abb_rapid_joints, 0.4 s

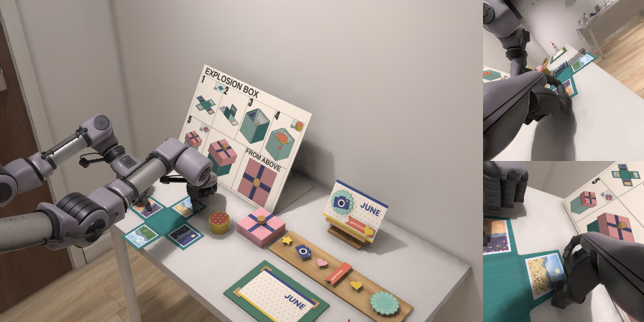R joints 51 -13 41 11 -64 -35, 697 -71 -1, -4 -4 -100, 75 66 -6, 27, tips 15 17 108, 23 75 109, 5 43 74, -11 40 67, -27 37 59. L joints 38 -5 64 49 -92 -77, 592 67 -9, 2 -27 -96, -8 96 -27, 0, tips 33 -78 95, 26 -110 121, 5 -40 64, -11 -37 59, -27 -36 55. Torso joints 558. Base. Camera -21 -960 974, 57 57 -59, 70 -72 -1
T_ROB_R: MoveAbsJ [51.2,-13.3,40.7,10.6,-64.3,-35.4], vmax, fine, tool0;
T_ROB_R: g_MoveTo 27.0;
T_ROB_R: Set_thumb [15.4,17.2,108.2];
T_ROB_R: Set_index [23.5,75.0,109.1];
T_ROB_R: Set_middle [5.0,43.5,74.0];
T_ROB_R: Set_ring [-11.3,40.1,66.6];
T_ROB_R: Set_little [-27.0,37.2,59.2];
T_ROB_L: MoveAbsJ [37.6,-4.5,63.7,48.6,-91.7,-77.0], vmax, fine, tool0;
T_ROB_L: g_MoveTo 0.0;
T_ROB_L: Set_thumb [33.1,-78.2,94.8];
T_ROB_L: Set_index [26.5,-110.2,121.5];
T_ROB_L: Set_middle [5.0,-39.9,64.0];
T_ROB_L: Set_ring [-11.2,-37.3,59.0];
T_ROB_L: Set_little [-26.9,-36.4,54.7];
Set_torso [558.3];
Set_base [0.0,0.0,0.0];

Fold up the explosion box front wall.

T_ROB_R: MoveAbsJ [49.4,-14.0,44.4,9.4,-66.4,-34.7], vmax, fine, tool0;
T_ROB_R: g_MoveTo 27.2;
T_ROB_R: Set_thumb [15.0,16.6,108.0];
T_ROB_R: Set_index [23.6,76.0,110.0];
T_ROB_R: Set_middle [5.0,43.5,74.2];
T_ROB_R: Set_ring [-11.3,40.9,66.1];
T_ROB_R: Set_little [-26.8,37.3,59.3];
T_ROB_L: MoveAbsJ [37.3,-4.8,63.9,47.5,-91.8,-77.1], vmax, fine, tool0;
T_ROB_L: Set_thumb [33.1,-78.1,94.8];
T_ROB_L: Set_index [25.5,-103.6,123.3];
T_ROB_L: Set_middle [5.0,-39.8,64.8];
T_ROB_L: Set_ring [-11.0,-37.2,59.0];
T_ROB_L: Set_little [-26.6,-35.9,54.9];
Set_base [0.1,0.0,0.0];
